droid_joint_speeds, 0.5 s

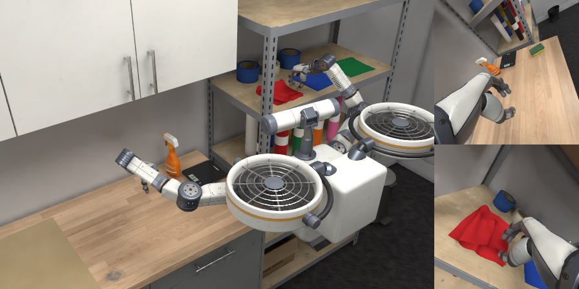R joints 120 71 -71 90 84 -88 17, 464 -353 1361, 25 0 -97, 97 3 25, 26, tips 15 26 124, 24 67 126, 6 67 125, -10 41 66, -21 39 60. L joints 114 76 -97 55 122 -99 -74, 399 458 1183, 0 -1 -100, -50 87 -1, 31, tips 15 -24 124, 24 -70 125, 6 -70 125, -10 -41 66, -21 -39 59. Torso joints 672. Camera -921 1076 2326, 68 -48 -55, -58 -81 0

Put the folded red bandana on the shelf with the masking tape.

[-0.13, 0.47, 0.09, 0.93, -0.32, 0.58, 0.60, 0.73, 0.000, 0.000, 0.000, 0.000, 0.000, 0.000, 0.000, 0.000, 0.000, 0.000, 0.000, 0.000, 0.000, 0.000, 0.000, 0.00, 0.00, 0.00, 0.00, 0.00, 0.00, 0.00, 0.68, 0.000, 0.000, 0.000, 0.000, 0.000, 0.000, 0.000, 0.000, 0.000, 0.000, 0.000, 0.000, 0.000, 0.000, 0.000, 0.000]
